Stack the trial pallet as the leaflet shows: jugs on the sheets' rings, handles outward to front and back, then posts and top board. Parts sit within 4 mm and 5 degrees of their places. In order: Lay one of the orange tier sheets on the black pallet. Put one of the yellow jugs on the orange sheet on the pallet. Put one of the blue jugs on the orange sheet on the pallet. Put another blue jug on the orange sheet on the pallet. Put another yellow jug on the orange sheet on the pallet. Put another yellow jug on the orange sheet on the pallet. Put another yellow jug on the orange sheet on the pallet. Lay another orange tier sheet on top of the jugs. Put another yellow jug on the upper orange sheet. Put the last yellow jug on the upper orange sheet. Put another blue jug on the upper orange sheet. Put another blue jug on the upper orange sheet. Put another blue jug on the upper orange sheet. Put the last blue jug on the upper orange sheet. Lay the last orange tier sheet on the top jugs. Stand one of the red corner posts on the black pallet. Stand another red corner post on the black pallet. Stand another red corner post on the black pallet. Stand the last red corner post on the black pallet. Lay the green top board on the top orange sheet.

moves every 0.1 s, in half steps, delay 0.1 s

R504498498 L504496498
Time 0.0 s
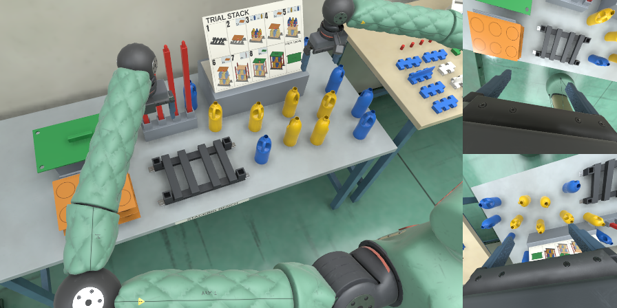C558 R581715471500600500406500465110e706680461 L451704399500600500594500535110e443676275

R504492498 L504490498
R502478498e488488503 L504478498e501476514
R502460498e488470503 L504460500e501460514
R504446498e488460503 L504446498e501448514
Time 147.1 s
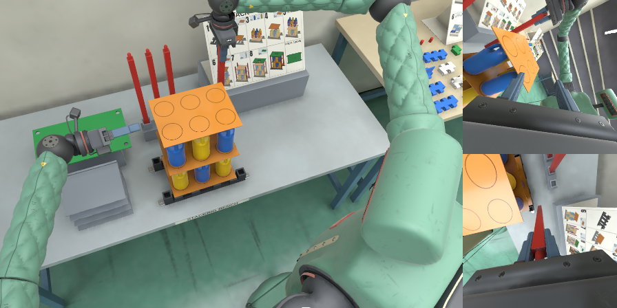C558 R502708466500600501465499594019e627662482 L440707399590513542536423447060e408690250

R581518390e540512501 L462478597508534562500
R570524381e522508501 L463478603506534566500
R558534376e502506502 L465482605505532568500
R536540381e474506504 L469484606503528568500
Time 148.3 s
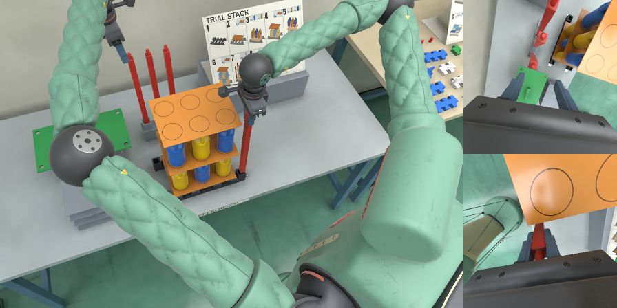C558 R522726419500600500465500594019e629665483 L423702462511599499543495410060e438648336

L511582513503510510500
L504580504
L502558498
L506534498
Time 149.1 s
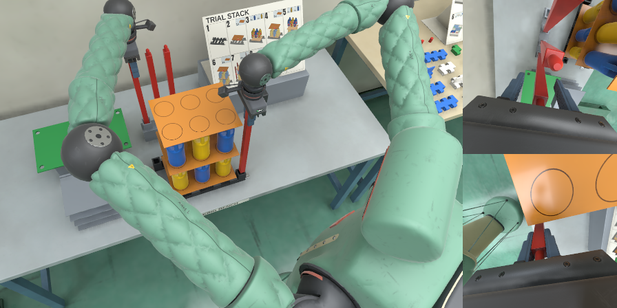C558 R521726418500600500465500594019e629665483 L426723467500600500536500407060e438655340

hold
L500498496
R498496494 L500498494
R495496492 L497498492
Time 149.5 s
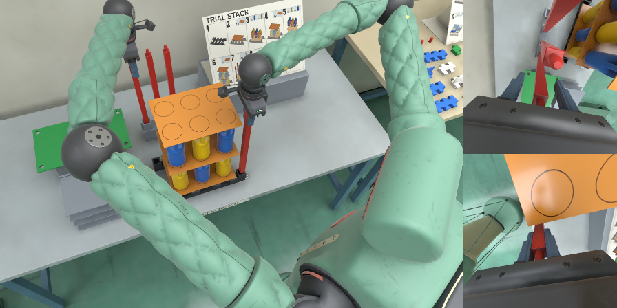C558 R521726418500600500465500594019e629665483 L426723467500600500536500407060e438655340

hold
hold
hold
R500498498
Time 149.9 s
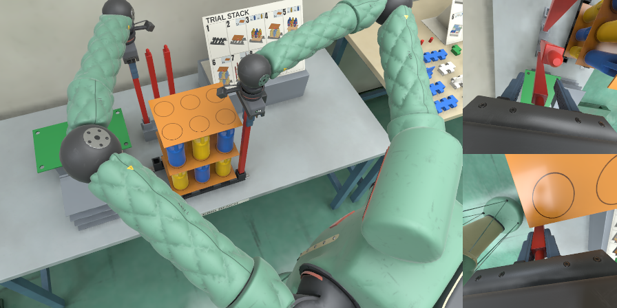C558 R520726418500600500465500594019e628664483 L425723467500600500536500407060e437655339

R498502498
R498506496
R498508496
R500508496
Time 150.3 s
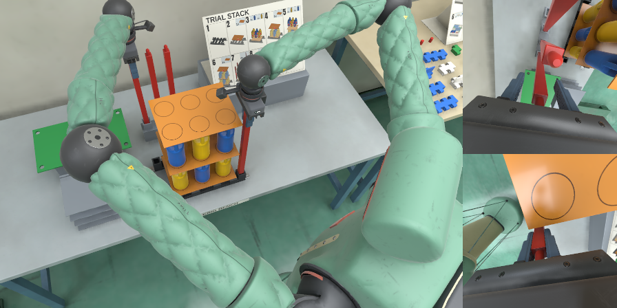C558 R520727418500600500465500594019e627665483 L425723467500600500536500407060e437655340

R500508496
R500496496
hold
R500498498
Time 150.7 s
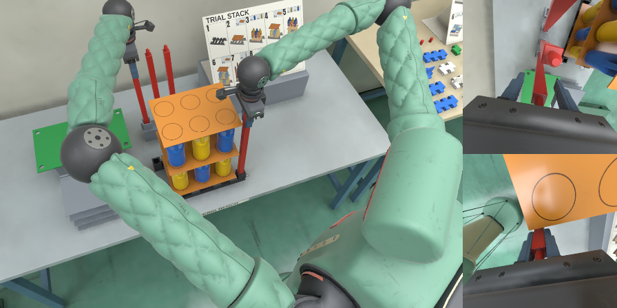C558 R520727418500600500465500594019e627665483 L425723467500600500536500407060e437655340

hold
hold
hold
R500492496
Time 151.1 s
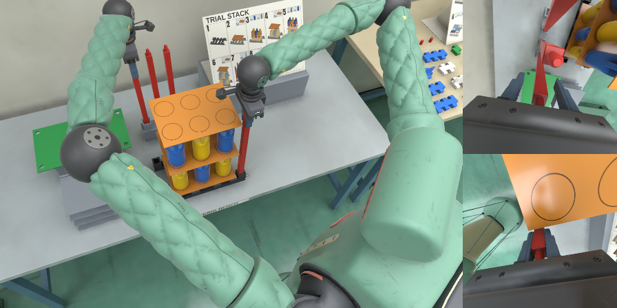C558 R520728418500600500465500594019e627666483 L425723467500600500536500407060e437655339

R500488496
R500488496
hold
hold
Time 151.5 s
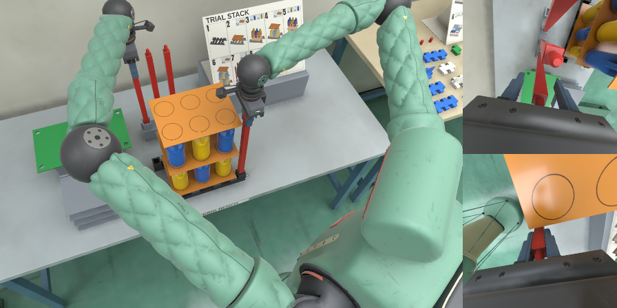C558 R520726418500600500465500594019e627665483 L425723467500600500536500407060e437655339

hold
hold
hold
R502496498
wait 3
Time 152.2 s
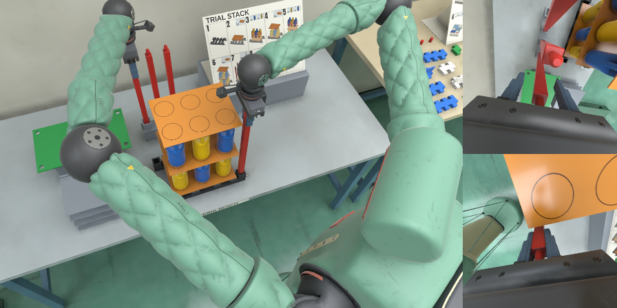C558 R520726418500600500465500594019e628665483 L425723467500600500536500407060e437655339

R502498496
R504500496502498500500
R504504496
R502506496
R500508496
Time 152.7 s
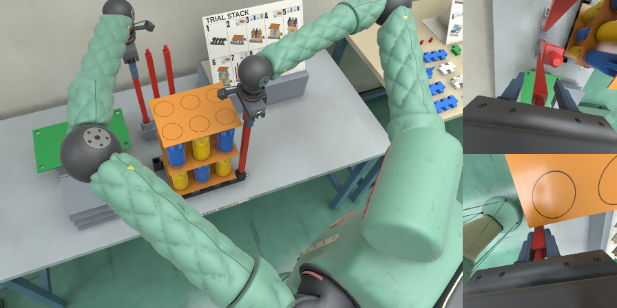C558 R521727418500600501464499593019e628665483 L425723467500600500536500407060e437655339

R500508498
R500510498
R502508496
R502508496
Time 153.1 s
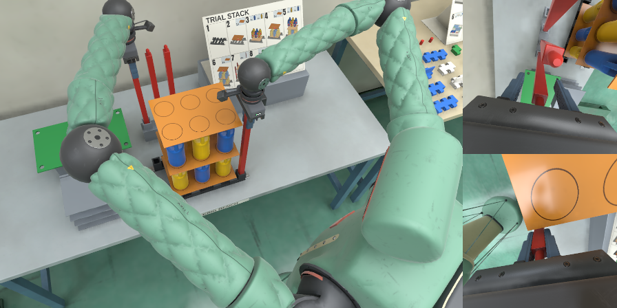C558 R521730418500600500464500593019e628667483 L425723467500600500536500407060e437655340

R500508496
R500508496
R500508496
R500508498
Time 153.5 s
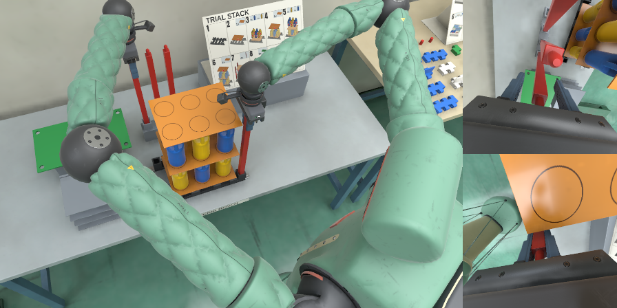C558 R521732418500600500464500593019e627668484 L425723467500600500536500407060e437655339

R500508498
R502508498
R502508496
R500508496
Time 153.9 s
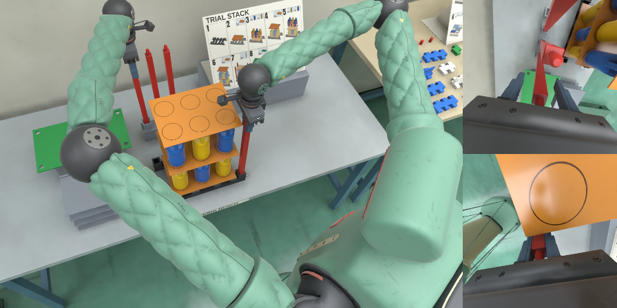C558 R521735418500600500464500593019e627669484 L425723467500600500536500407060e437655339

R500508496
R500504496
hold
hold
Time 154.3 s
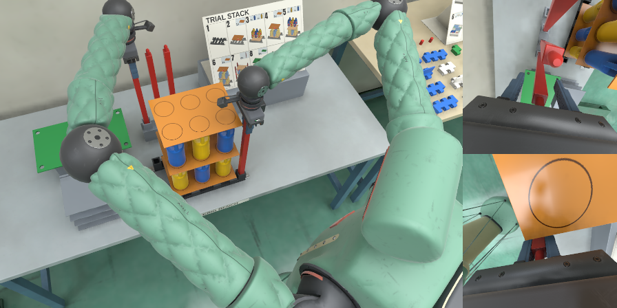C558 R521736418500600500464500593019e627671484 L425723467500600500536500407060e437655339

R500498498500500500540 L502496496500500500460
L502496496500500500460
L500498496500500500460
L500498496500500500460
L500496496500500500478
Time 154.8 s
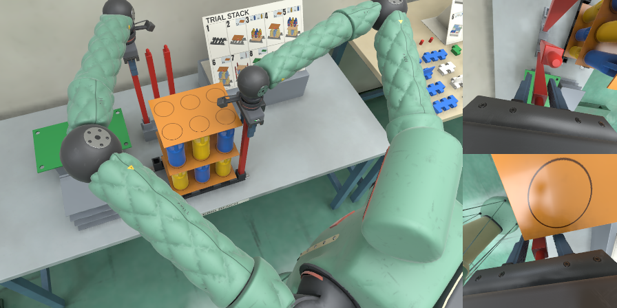C558 R521736418500600500464500593058e627671484 L425723467500600500536500407022e437655340

hold
hold
hold
R502490496e496496498
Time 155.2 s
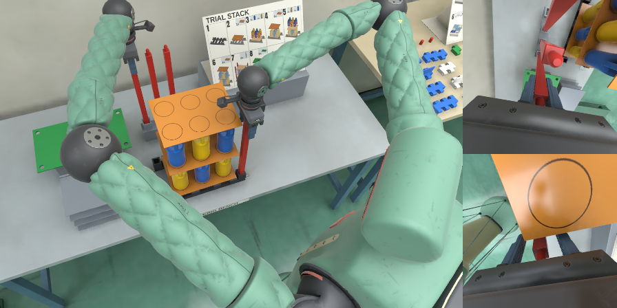C558 R521736418500600500464500593059e627671484 L425723467500600500536500407020e437655340

R500474496
R500448496
R498418498
R489398509e499462492 L502488496
